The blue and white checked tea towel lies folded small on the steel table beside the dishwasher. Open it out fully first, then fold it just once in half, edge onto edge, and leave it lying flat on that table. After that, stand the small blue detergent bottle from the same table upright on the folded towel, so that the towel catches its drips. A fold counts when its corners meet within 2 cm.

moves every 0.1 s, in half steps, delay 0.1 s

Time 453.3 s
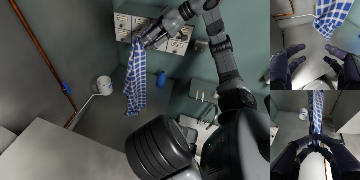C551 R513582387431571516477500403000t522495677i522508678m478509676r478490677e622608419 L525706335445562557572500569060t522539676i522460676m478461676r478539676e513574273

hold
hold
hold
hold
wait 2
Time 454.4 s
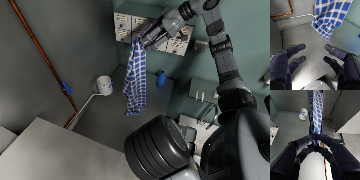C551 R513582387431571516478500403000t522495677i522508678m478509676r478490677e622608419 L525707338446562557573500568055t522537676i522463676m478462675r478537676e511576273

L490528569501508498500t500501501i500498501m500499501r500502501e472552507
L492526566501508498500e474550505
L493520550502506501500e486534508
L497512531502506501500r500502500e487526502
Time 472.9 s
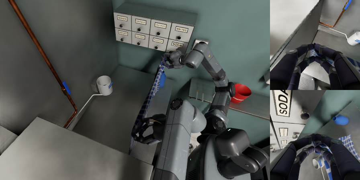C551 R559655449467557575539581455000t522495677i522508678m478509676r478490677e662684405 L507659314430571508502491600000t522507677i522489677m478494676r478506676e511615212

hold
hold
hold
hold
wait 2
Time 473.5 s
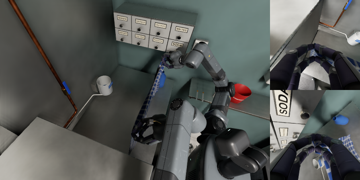C551 R559654449467557575539581455000t522495677i522508678m478509676r478490677e662684405 L507659314430571508502491600000t522507677i522489677m478494676r478506676e511616211

hold
hold
hold
hold
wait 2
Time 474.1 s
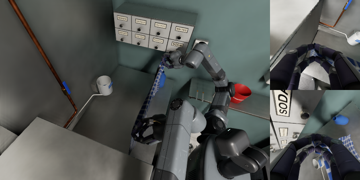C551 R559654449467557575539581455000t522495677i522508678m478509676r478490677e662684405 L507659314430571508502491600000t522507677i522489677m478494676r478506676e511616211

hold
R484500507 L482502506499500502500
R464502516499500502500 L461502514501500503500
R437502527499498502500 L435504526
R414502536501498503500 L413504534502500504500
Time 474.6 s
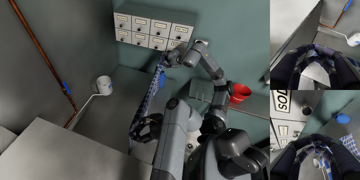C551 R552654452466558574538581455000t522495677i522508678m478509676r478490677e657682408 L499659317429570508503491600000t522507677i522489677m478494676r478506676e509617212

R405504540500498504500 L402504536501500506500
R403504539 L400502537501500506500e485514512
R405502540500498504500 L402502536503500507500e487512513
R405500540499498506500 L404500537e485514517
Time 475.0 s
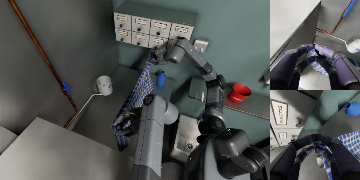C551 R532655460464558573538581454000t522495677i522508678m478509676r478490677e646678414 L480659324427568509503490600000t522507677i522489677m478494676r478506676e506620215

R405500540499498506500 L403500539504502505500
R405502540500498504500 L401504538503502507500
R409502538501498506500 L405504536503500507500
R415500535501498506500 L412502533
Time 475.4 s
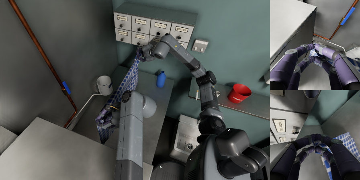C551 R511656468461558571536581453000t522495677i522508678m478509676r478490677e629674419 L459659332425566510504489599000t522507677i522489677m478494676r478506676e502623219

R427500530500498504500e445486506 L424500528502502504500
R439500526500498504500 L433502525503502507500
R444500522501498506500 L440504522
R446502523 L444502522502500504500
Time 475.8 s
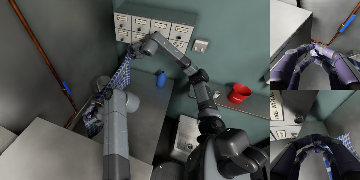C551 R493656475458558570534581453000t522495677i522508678m478509676r478490677e613671420 L441659339424564511504488599000t522507677i522489677m478494676r478506676e499627227

R448502524500498504500 L444502522502500504500
R449502522 L445504520502502504500
R461500518 L458502514
R475498510501500503500 L473502509
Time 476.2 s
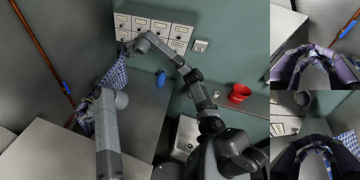C551 R482657479457558569533581453000t522495677i522508678m478509676r478490677e603670420 L430660344423563512505487599000t522507677i522489677m478494676r478506676e497630231

R491498504 L488500504501500503500
hold
L501500498
hold
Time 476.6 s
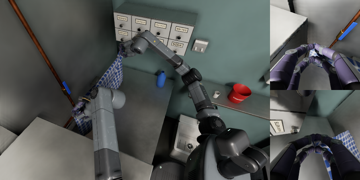C551 R481657480456557569532582453000t522495677i522508678m478509676r478490677e602670420 L429660344422562512505487599000t522507677i522489677m478494676r478506676e497630232

hold
Le506494499
Le516480501
Le525468501
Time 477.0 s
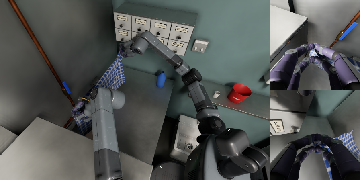C551 R481657480456557569533582453000t522495677i522508678m478509676r478490677e602670420 L428660344422562513505487599000t522507677i522489677m478494676r478506676e499628232

L503498499e529464502
Le530464504
Le532466506
Le530470504
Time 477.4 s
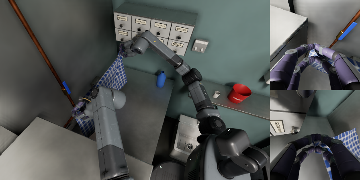C551 R481657480456557569532582453000t522495677i522508678m478509676r478490677e602670420 L428660344422562512505487599000t522507677i522489677m478494676r478506676e505621233

hold
hold
hold
hold
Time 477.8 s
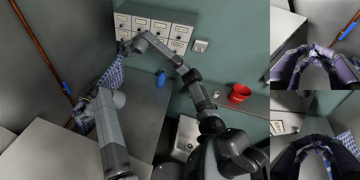C551 R481657480456557569532582453000t522495677i522508678m478509676r478490677e602670420 L429660344422562512505487599000t522507677i522489677m478494676r478506676e507619233

hold
hold
hold
R500510500497500501500 L500518500499498502500
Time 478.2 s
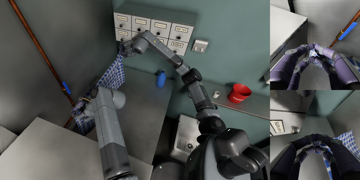C551 R481657480456557569532582453000t522495677i522508678m478509676r478490677e602670420 L428660344422562513505487599000t522507677i522489677m478494676r478506676e507619233

R500524500494498501500 L500540500498494503500
R503542502493496500500 L502566501497492505500e504502521
R511556502491498499500 L507584500496490507500e505502526
R526564495490500496500 L523588493494490506500
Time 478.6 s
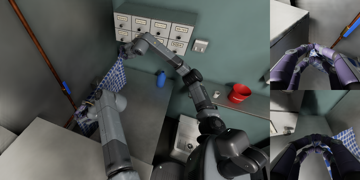C551 R481664480455560566533580450000t522495677i522508678m478509676r478490677e604672420 L429671344420560508502489599000t522507677i522489677m478494676r478506676e507619236

R544566485491500492500 L542580486493492503500
R560566476491502488500 L556570478493494503500
R570564470493504484500 L565564474493494500500
R574566471493504481500 L568564474492494498500
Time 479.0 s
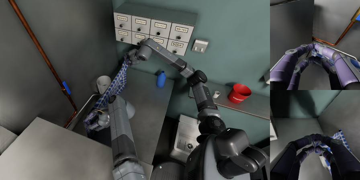C551 R494680475461568562538573444000t522495677i522508678m478509676r478490677e617676421 L440690340418557500496494600000t522507677i522489677m478494676r478506676e509619240

R573570472493506481500 L565566474492496498500e510494514
R571570473492506483500 L564566476492496498500e512494519
R573568472492504483500 L567566475492494498500
R573568472493504481500 L567566475494494499500
